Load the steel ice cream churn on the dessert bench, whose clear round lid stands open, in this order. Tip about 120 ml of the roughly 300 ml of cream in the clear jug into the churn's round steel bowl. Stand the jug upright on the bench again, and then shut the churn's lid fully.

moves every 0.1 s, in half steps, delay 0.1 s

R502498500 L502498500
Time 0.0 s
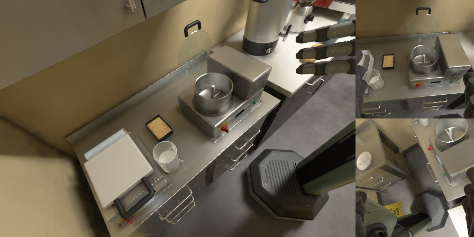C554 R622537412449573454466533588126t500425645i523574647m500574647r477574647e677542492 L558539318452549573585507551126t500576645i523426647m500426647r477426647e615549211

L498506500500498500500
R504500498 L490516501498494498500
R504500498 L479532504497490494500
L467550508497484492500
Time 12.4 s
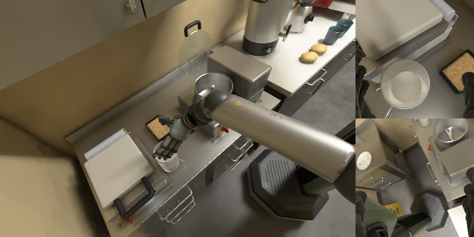C554 R622538413449573454466533588126t500425645i523574647m500574647r477574647e677542492 L466635332428569501501500600126t500574646i523426647m500427647r477429647e565567272

L503552488501494490500t500496500i500504500m500504500r500503500
L504570486501494488500t500499500i500501500m500501500r500501500
L502572486501494490500t500491502i500505501m500505501r500505501
L499568490501494492500t500500499i500502500m500501500r500501500
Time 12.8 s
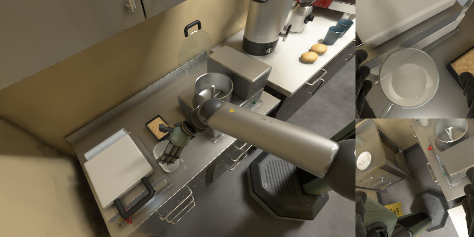C554 R622538413449573454466533588126t500425645i523574647m500574647r477574647e677542492 L467648330433574498496500600119t500570645i523432647m500433647r477433647e565572276

L499552492t500498500
L500538496500498498500t500489502i500506501m500506501r500506501
L498530496t500500499i500499500m500500499r500499500
L498530498
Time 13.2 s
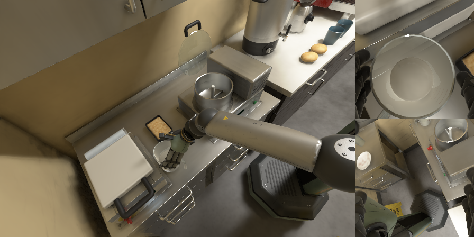C554 R622538413449573454466533588126t500425645i523574647m500574647r477574647e677542492 L466659329436577496494500600110t500564646i523436647m500436647r477437647e565577281

L496526498i500497499m500497499r500496499
L498522498
L500514496
Lt500501500
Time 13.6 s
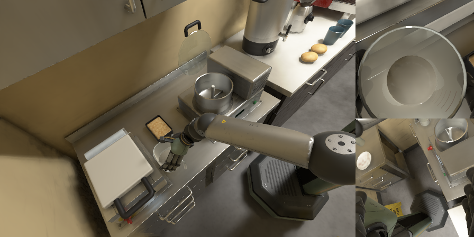C554 R622538413449573454466533588126t500425645i523574647m500574647r477574647e677542492 L465665329436577496494500600115t500567645i523434647m500434646r477434647e566580285

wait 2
Lt500497500i500502500m500502500r500502500
Lt500494500i500506500m500506500r500505500
Lr500505500
Li500506500m500505500r500505500
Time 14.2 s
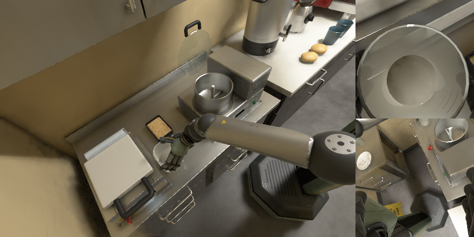C554 R622538413449573454466533588126t500425645i523574647m500574647r477574647e677542492 L465665329436576496494500600111t500565645i523436646m500436646r477436647e566581285

Lt500498500i500506500m500506500r500505500
Lt500498500i500506500m500506500r500505500
Lt500498500i500506500m500506500r500505500
Lt500497500i500506500m500501500r500505500
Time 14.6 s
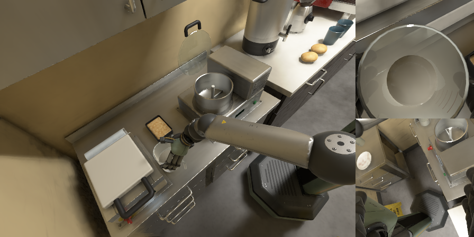C554 R622538413449573453466533588126t500425645i523574647m500574647r477574647e677542492 L465665329436576496494500600101t500562645i523443646m500443646r477442647e566581285

Lt500496500i500506500r500505500
Lt500496500i500501500r500505500
Lt500496500r500505500
Lt500499500r500501500
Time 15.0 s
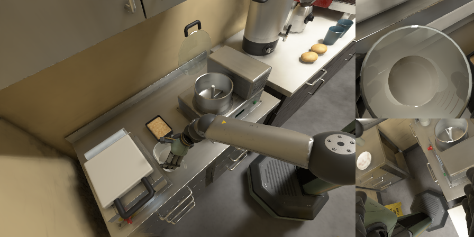C554 R622538413449573454466533588126t500425645i523574647m500574647r477574647e677542492 L465665328436576496494500600096t500558645i523448646m500444646r477447646e566581285

Lt500488501i500509501m500508501r500507501
Lt500475500i500516500m500515501r500514500
Lt500464497i500522500m500520501r500520500
Lt500466497i500520499
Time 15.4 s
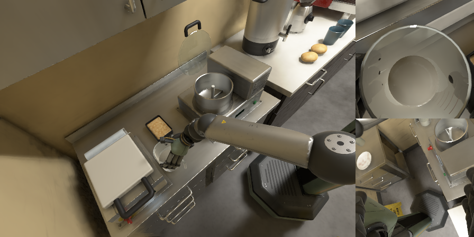C554 R622538413449573453466533588126t500425645i523574647m500574647r477574647e677542492 L465665329436576496494500600091t500555645i523449647m500446647r477448647e566581285

Lt500466496i500522499m500520500r500522499
hold
hold
hold
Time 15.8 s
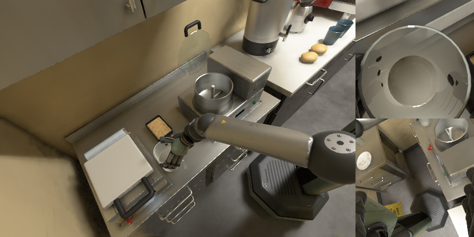C554 R622538413449573454466533588126t500425645i523574647m500574647r477574647e677542492 L465665329436577496494500600090t500554645i523449647m500446647r477448647e566581285

L502492498
L502484498
L502468498
L502454496
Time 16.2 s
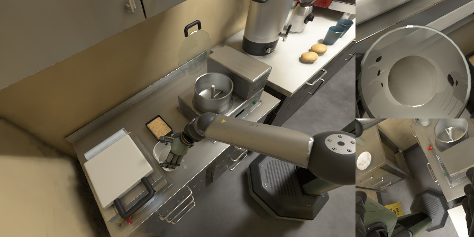C554 R622538413450573454466533588126t500425645i523574647m500574647r477574647e677542492 L465664329436577496494500600090t500554645i523449647m500446647r477448647e566580285

L504434498500502500500
L506420501500504500500
L507410507500508500500
L511406513500512500500
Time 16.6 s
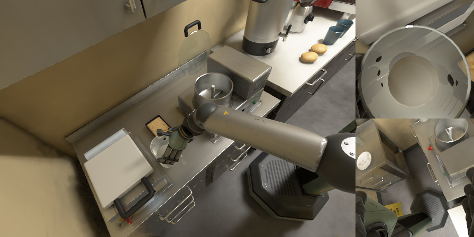C554 R622538413449573453466533588126t500425645i523574647m500574647r477574647e677542492 L465650329436576497496500600090t500554645i523449647m500446647r477448647e564574280

L512416519500516500500
L515434524500520500500
L517452526500524500500
L521460531500528500500
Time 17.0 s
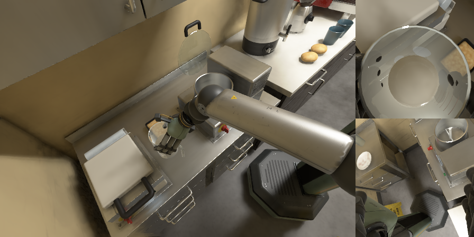C554 R622538413449573453466533588126t500425645i523574647m500574647r477574647e677542492 L468634334436576506509500600090t500554645i523449647m500446647r477448647e564565275

L522472535502532500500
L524480539502534500500
L526484541500536500500
L526484541500536500500
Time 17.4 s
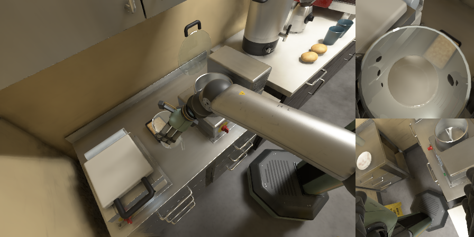C554 R622538413450573453466533588126t500425645i523574647m500574647r477574647e677542492 L472630343439576521533500594090t500554644i523449647m500446647r477448647e564562271

L525486543502536500500
L525486543502536500500e497484506
L525486543500536500500e497472510
L525484543500538500500e494468515
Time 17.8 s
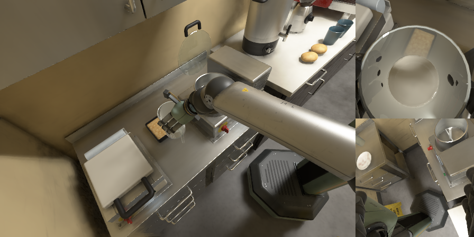C554 R622538413449573454466533588126t500425645i523574647m500574647r477574647e677542492 L476628352445576535554500584090t500554644i523449647m500446647r477448647e564559270

L526486541500538498500e494472517
L524488539500536500500e496474522
L524488541502534500500e495476526
L524488539502532500500
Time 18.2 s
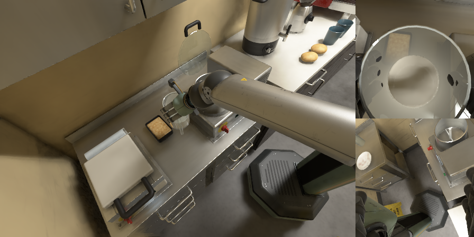C554 R622538413449573454466533588126t500425645i523574647m500574647r477574647e677542493 L482626363459577550577500564090t500554644i523449647m500446647r477448647e564553273

L518486532500528500500
L517490524500522500500
L514492518500516500500
L509494507500510500500
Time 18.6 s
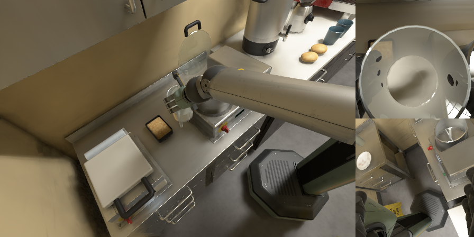C554 R622538413449573454466533588126t500425645i523574647m500574647r477574647e676542493 L486624371469576557588500548090t500554644i523449647m500446647r477448647e563546279

L506494503
hold
hold
hold
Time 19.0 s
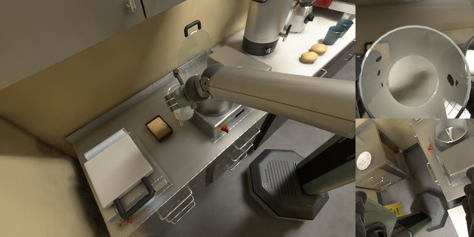C554 R622538413449573454466533588126t500425645i523574647m500574647r477574647e677542493 L486624372471577558589500545090t500554644i523449647m500446647r477448647e563545281

L508494499497500506500
L514492502495500511500
L519490506490500517500
L523488509487500523500
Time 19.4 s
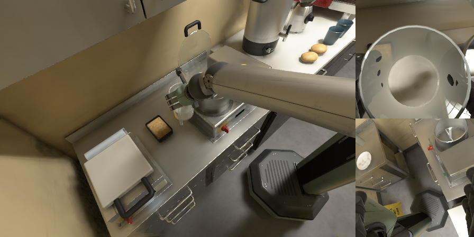C554 R622538413450573454466533588126t500425645i523574647m500574647r477574647e676542493 L487623372468576556589504545090t500554644i523449647m500446647r477448647e563544281

L527486513485502528500
L531486514482502532500
L531484514480500532500
L531484514480500532500
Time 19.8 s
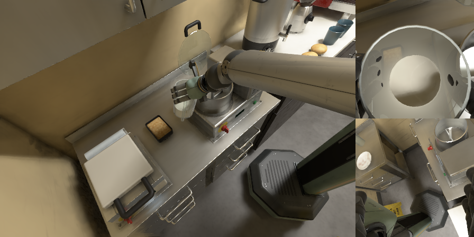C554 R622538413449573453466533588126t500425645i523574647m500574647r477574647e676542493 L493621375451574546586531542090t500554644i523449647m500446647r477448647e564538282

L531484514480500532500
L529484511480500534500
L529482511480500534500
L529482513482500532500
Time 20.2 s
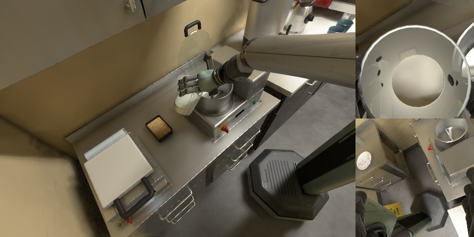C554 R622538413450573453466533588126t500425645i523574647m500574647r477574647e677542493 L498618379434566536575556536090t500554644i523449647m500446647r477448647e565532289

L525486511482500530500
L521484508482500530500
L519484506485500528500
L517486506485500524500
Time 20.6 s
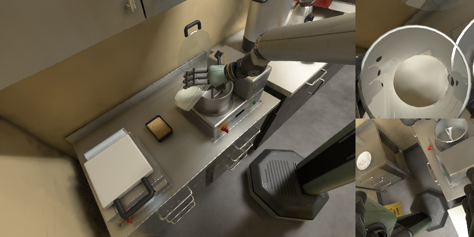C554 R622538413449573454466533588126t500425645i523574647m500574647r477574647e677542493 L502615381420553528560575527090t500554644i523450647m500446647r477449647e566529299

L514488504488498521500
L510488501490498517500
L508490499492500515500t500464496m500521499
L506492499492500513500
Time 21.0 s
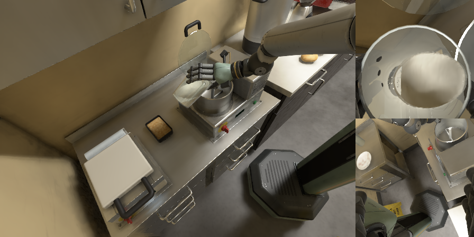C554 R622538413449573454466533588126t500425645i523574647m500574647r477574647e677542493 L504613383413544524548585521090t500554644i523450647m500446647r477449647e567529307

L506494499493500511500
L506492501495500509500
L504492498495500509500
L506492499495500509500
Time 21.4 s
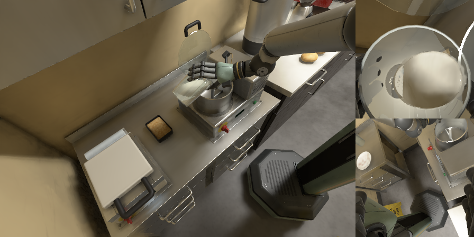C554 R622538413449573454466533588126t500425645i523574647m500574647r477574647e677542493 L505612383410539522543589517090t500554644i523450647m500446647r477449647e568530311

L506492499495500509500
L506492499495500509500
L504494498495498509500
L506494499495500507500
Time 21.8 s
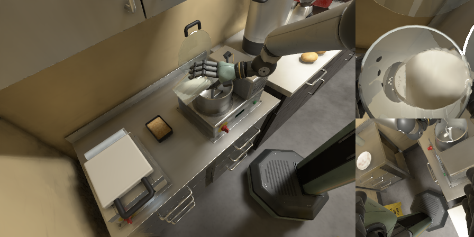C554 R622538413449573454466533588126t500425645i523574647m500574647r477574647e677542493 L505611383408534521537592514090t500554644i523450647m500446647r477449647e568531314

L506494499495500507500
L504492496497500508500
L506494499497500508500
L506494499495500507500
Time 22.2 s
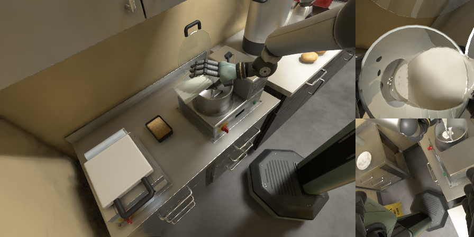C554 R622538413449573453466533588126t500425645i523574647m500574647r477574647e677542493 L506611383406529520532594511090t500554644i523450647m500446647r477449647e569533316

hold
L504496498498500504500
hold
L502496496500500504500
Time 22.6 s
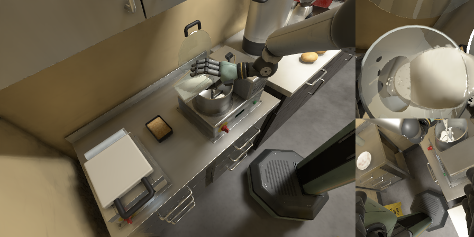C554 R622538413449573454466533588126t500425645i523574647m500574647r477574647e677542493 L506610384406527520529595508090t500554644i523450647m500446647r477449647e569534318

hold
hold
hold
L504496498
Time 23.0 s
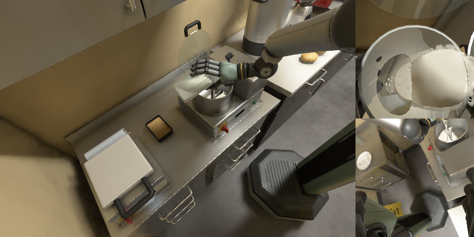C554 R622538413449573454466533588126t500425645i523574647m500574647r477574647e677542493 L506610384405526520528596509090t500554644i523450647m500446647r477449647e569534318

hold
hold
hold
hold
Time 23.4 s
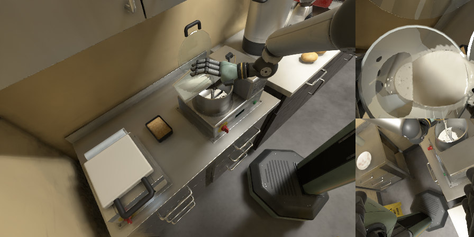C554 R622538413449573454466533588126t500425645i523574647m500574647r477574647e677542493 L506610384405526520528596509090t500554644i523450647m500446647r477449647e569534318

hold
L502498496500500500500
L501498494502500496500
L499500494505500491500
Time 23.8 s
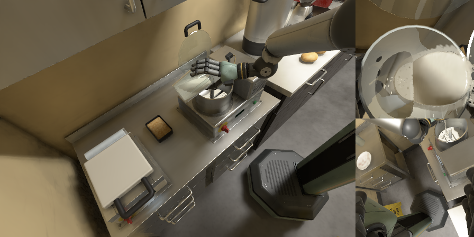C554 R622538413449573454466533588126t500425645i523574647m500574647r477574647e677542493 L506610384405526520528596509090t500554644i523450647m500446647r477449647e569534318

L497504494510500483500
L495506491512500479500
L495508489515500474500
L493510491518500470500
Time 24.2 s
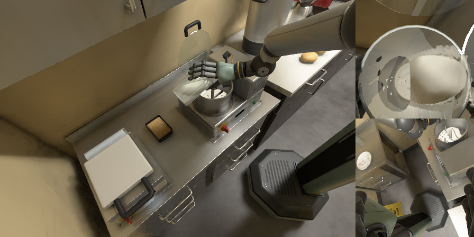C554 R622538413449573453466533588126t500425645i523574647m500574647r477574647e677542493 L505612383410537522541590516090t500554644i523450647m500446647r477449647e568531313

L489510491520500468500
L487510488520500468500
L483510486520500470500
L482510484520500470500
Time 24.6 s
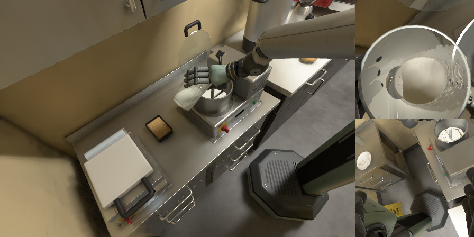C554 R622538413449573453466533588126t500425645i523574647m500574647r477574647e677542493 L503615381419553527559576527090t500554644i523450647m500446647r477449647e567528302

L480510482518502468500
L478508481518502468500
L478508481520500468500
L478508483520500470500
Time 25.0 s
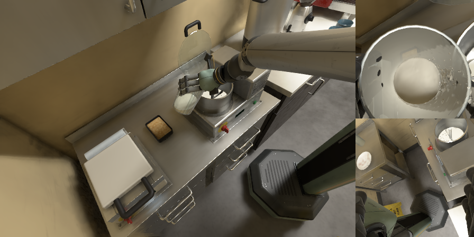C554 R622538413449573453466533588126t500425645i523574647m500574647r477574647e677542493 L497619378436568537577552537090t500554644i523450647m500446647r477449647e565530290

L476510481520500470500
L476508481520500468500
L476508481518500468500
L476504481518500470500
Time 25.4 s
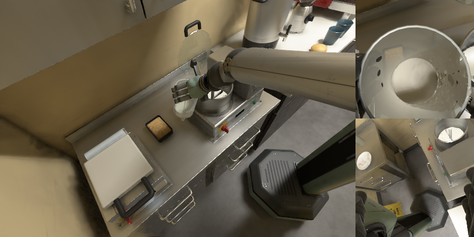C554 R622538413449573453466533588126t500425645i523574647m500574647r477574647e676542493 L492622375451574546586530542090t500554644i523450647m500446647r477449647e564536283

L478504483517500474500
L481502486515500478500
L489502489510500485500
L495500491507500491500
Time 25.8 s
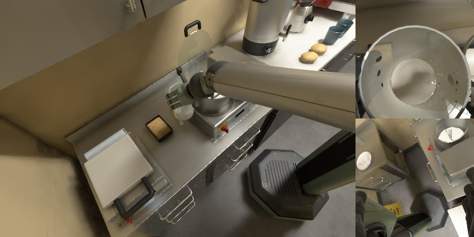C554 R622538413449573454466533588126t500425645i523574647m500574647r477574647e676542493 L487623372468577555589506544090t500554644i523450647m500446647r477448647e563542281

L499496494505500494500
hold
L502496496
hold
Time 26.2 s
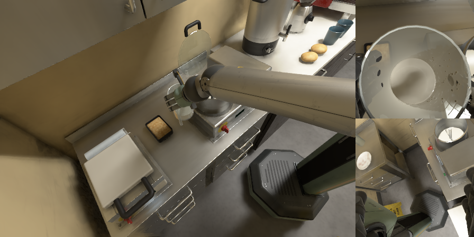C554 R622538413449573453466533588126t500425645i523574647m500574647r477574647e676542493 L486623372472576558590500544090t500554644i523450647m500446647r477448647e563544281

L502498496
L501500490500496500500
L498502484500490500500
L495506471500484500500
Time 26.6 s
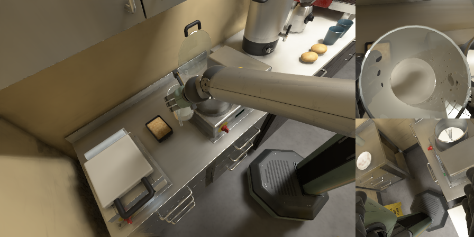C554 R622538413449573453466533588126t500425645i523574647m500574647r477574647e676542493 L486624371471576558589500545090t500554644i523450647m500446647r477448647e563544281

L490510461500480500500
L487514452500474500500
L484516444500466502500
L483518440498464500500
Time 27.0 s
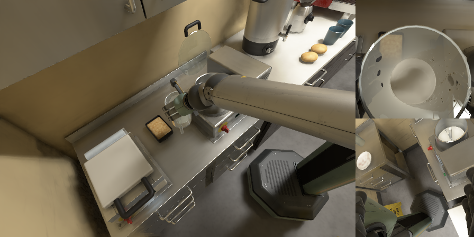C554 R622538413449573454466533588126t500425645i523574647m500574647r477574647e676542493 L483627362461576551579500561090t500554644i523450647m500446647r477448647e563545277

L481520437498464500500
L481520439500464502500
L481522437500462500500
L482524442500464500500
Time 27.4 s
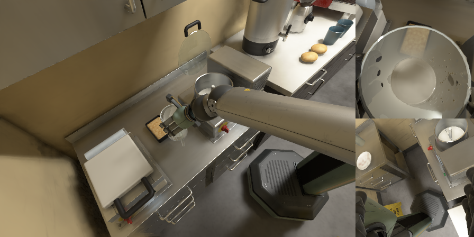C554 R622538413449573454466533588126t500425645i523574647m500574647r477574647e676542493 L478632351449576540562500578090t500554644i523450647m500446647r477448647e564548271

L484528446500468500500
L487540452500472500500
L487554456500474500500
L490570467498480502500
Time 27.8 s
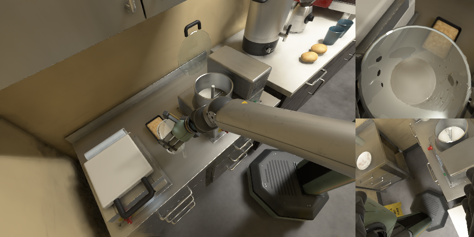C554 R622537413449573454466533588126t500425645i523574647m500574647r477574647e676542493 L474641338441577525539500592090t500554644i523450647m500446647r477448647e564552270

L495582473498486502500
L500578484500490500500
L501564492
L502544496
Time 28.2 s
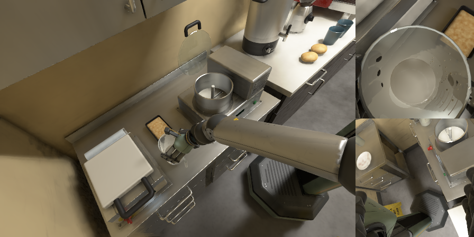C554 R622538413449573454466533588126t500425645i523574647m500574647r477574647e676542493 L472658333439577519530500595090t500554644i523450647m500446647r477448647e564563274

L504530496
L504518498
L504512498
hold
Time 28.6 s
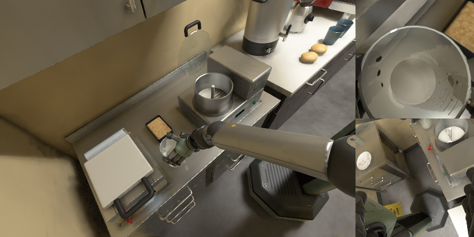C554 R622538413449573454466533588126t500425645i523574647m500574647r477574647e676542493 L472665333439577519530500595090t500554644i523450647m500446647r477448647e564568276

hold
hold
L502500498t500473498i500517499m500516500r500517499
Lt500491500i500506500m500506500r500506500
